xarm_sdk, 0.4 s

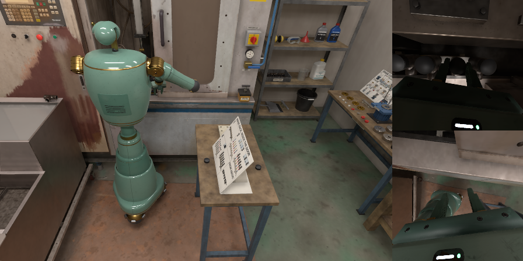R 322 -201 1036, 32 13 -94, 37 -93 0, 46. L 549 -46 1043, 35 -6 -94, -15 -99 0, 37. Base. Camera -1435 -445 1991, 79 -4 -61, -2 -100 3
right.set_servo_cartesian([322.3, -201.1, 1036.2, -179.9, -20.1, 21.9])
right.set_gripper_position(356)
left.set_servo_cartesian([548.9, -46.2, 1042.5, 179.7, -20.6, -8.6])
left.set_gripper_position(284)
base.move(0.0, 0.0, 0.0)

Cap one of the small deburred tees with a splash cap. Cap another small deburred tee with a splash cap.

right.set_servo_cartesian([322.2, -201.1, 1036.2, -180.0, -20.1, 21.9])
left.set_servo_cartesian([549.5, -45.9, 1034.3, 179.7, -20.6, -8.6])
left.set_gripper_position(2)
base.move(0.1, 0.0, 0.0)
